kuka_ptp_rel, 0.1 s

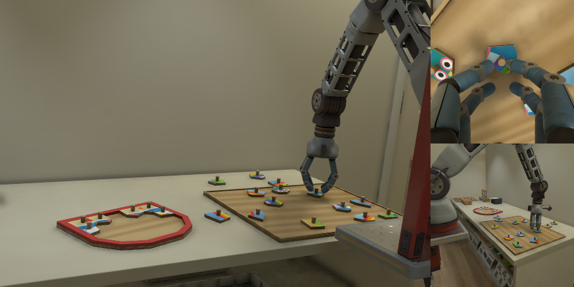R joints 11 42 107 0 31 117, 804 -103 44, 0 0 -100, -61 -79 0, 21, tips 19 -18 147, 18 18 147, -18 18 147, -18 -18 147. Torso joints 429. Camera -451 1001 478, 84 -50 -20, -49 -87 9

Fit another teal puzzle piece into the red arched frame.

PTP_REL {A1 0.03, A2 0.31, A3 -0.04, A4 0.00, A5 -0.27, A6 -0.03}
GRIP(11.6)
SET_thumb({thumb_x 0.0, thumb_y 1.9, thumb_z 0.0})
SET_index({index_x 0.0, index_y -2.3, index_z 0.0})
SET_middle({middle_x 0.0, middle_y -2.3, middle_z 0.0})
SET_ring({ring_x 0.0, ring_y 1.8, ring_z 0.0})
